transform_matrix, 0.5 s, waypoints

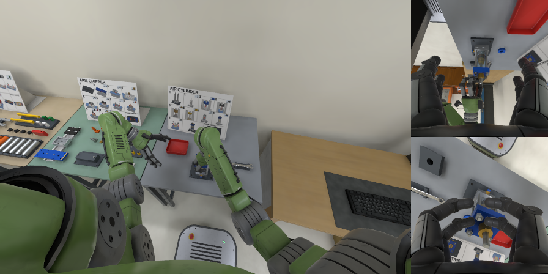R 420 51 152, 0 0 -100, -46 89 0, 15, tips 18 -15 130, 18 16 130, -18 15 131, -18 -16 131. L 449 281 201, 0 -65 -76, 100 0 0, 126, tips 18 74 147, 18 -74 147, -18 -74 147, -18 74 147. Base. Camera 105 12 847, 58 8 -81, 14 -99 0
right matrix: -0.890 -0.456 0.000 0.420 -0.456 0.890 0.000 0.051 0.000 0.000 -1.000 0.152; gripper: 0.015; thumb: 0.018 -0.015 0.130; index: 0.018 0.016 0.130; middle: -0.018 0.015 0.131; ring: -0.018 -0.016 0.131
left matrix: 0.001 1.000 -0.003 0.449 0.764 -0.003 -0.645 0.281 -0.645 -0.002 -0.764 0.201; gripper: 0.126; thumb: 0.018 0.074 0.147; index: 0.018 -0.074 0.147; middle: -0.018 -0.074 0.147; ring: -0.018 0.074 0.147
base: 0.000 0.000 0.000

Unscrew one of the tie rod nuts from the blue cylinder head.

right matrix: -1.000 -0.004 0.001 0.418 -0.004 1.000 0.001 0.059 -0.001 0.001 -1.000 0.152; index: 0.018 0.016 0.131; middle: -0.018 0.016 0.131
left matrix: 0.001 1.000 -0.004 0.449 0.765 -0.003 -0.644 0.281 -0.644 -0.002 -0.765 0.201
